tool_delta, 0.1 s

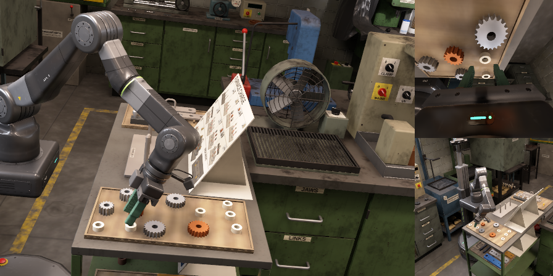R -106 686 1010, -42 91 -9, 21 0 -98, 44. Base. Camera 737, 5 41 91, 99 -13 0

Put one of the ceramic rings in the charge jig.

R512503509500500500500 B500500500
